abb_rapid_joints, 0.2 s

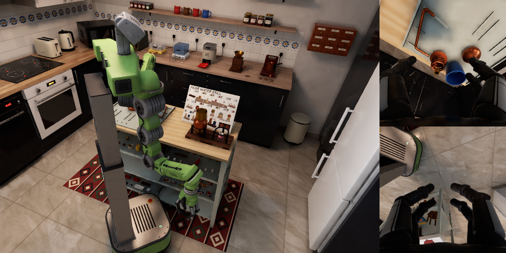R joints 71 -2 -5 124 105 157 103, 151 -498 71, -9 -4 -100, 43 -90 0, 31, tips 18 -24 147, 18 23 146, -18 24 147, -18 -24 146. L joints 55 -11 82 47 120 145 54, 321 570 237, 4 13 -99, -98 21 -1, 103, tips 19 59 147, 18 -60 147, -18 -59 147, -18 59 147. Torso joints 809. Base. Camera -207 -1132 1109, 39 72 -58, 90 -44 6
T_ROB_R: MoveAbsJ [70.6,-1.6,-5.1,123.8,105.2,157.3,102.8], vmax, fine, tool0;
T_ROB_R: g_MoveTo 31.0;
T_ROB_R: Set_thumb [18.3,-23.6,146.5];
T_ROB_R: Set_index [18.4,23.4,146.3];
T_ROB_R: Set_middle [-18.4,23.9,146.8];
T_ROB_R: Set_ring [-18.4,-23.6,146.4];
T_ROB_L: MoveAbsJ [55.5,-11.5,82.1,47.4,119.9,144.5,54.1], vmax, fine, tool0;
T_ROB_L: g_MoveTo 103.4;
T_ROB_L: Set_thumb [18.9,59.0,146.6];
T_ROB_L: Set_index [18.4,-60.3,147.1];
T_ROB_L: Set_middle [-18.4,-58.8,146.9];
T_ROB_L: Set_ring [-18.4,59.0,146.8];
Set_torso [808.6];
Set_base [0.0,0.0,0.0];

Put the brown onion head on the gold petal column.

T_ROB_R: MoveAbsJ [70.5,-1.5,-5.1,123.8,105.3,157.1,103.0], vmax, fine, tool0;
T_ROB_R: g_MoveTo 30.8;
T_ROB_R: Set_thumb [18.3,-23.2,146.5];
T_ROB_R: Set_index [18.4,22.7,146.2];
T_ROB_R: Set_middle [-18.4,23.8,146.9];
T_ROB_R: Set_ring [-18.4,-23.9,146.5];
T_ROB_L: MoveAbsJ [63.9,-7.3,78.5,43.2,122.8,142.3,47.8], vmax, fine, tool0;
T_ROB_L: Set_thumb [18.9,59.2,146.6];
T_ROB_L: Set_index [18.4,-60.8,147.0];
T_ROB_L: Set_middle [-18.4,-59.2,146.8];
T_ROB_L: Set_ring [-18.4,59.3,146.8];
Set_base [0.0,0.1,0.0];
